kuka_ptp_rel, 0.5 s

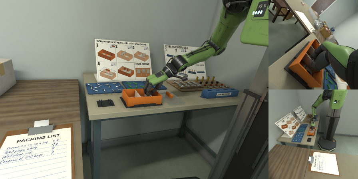R joints -42 44 124 -36 22, 315 -317 842, 20 -25 -95, 95 29 12, 0, tips 14 38 124, 23 53 125, 6 52 126, -10 43 56. Torso joints 773. Base. Camera 555 384 1156, -20 -90 -37, -98 17 11

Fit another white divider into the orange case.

PTP_REL {A1 -1.18, A2 5.57, A3 4.23, A4 -4.40, A5 4.75}
GRIP(16.8)
SET_thumb({thumb_x 0.5, thumb_y -11.0, thumb_z 1.1})
SET_index({index_x 0.2, index_y 10.0, index_z 0.3})
SET_middle({middle_x 0.1, middle_y 14.7, middle_z 1.2})
SET_ring({ring_x 0.0, ring_y -1.5, ring_z 4.1})
